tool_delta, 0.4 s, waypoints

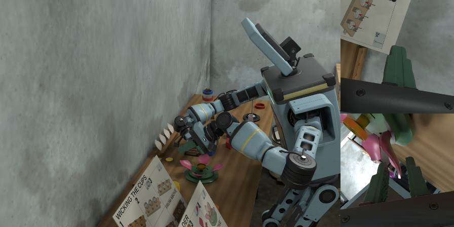R 143 1030 1824, 54 49 -68, 15 74 66, 26. L 25 755 1372, -82 57 11, -56 -82 7, 0. Base. Camera 1096, -1 40 92, 100 2 0

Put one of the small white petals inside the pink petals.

R479488424482520508500 L500500500
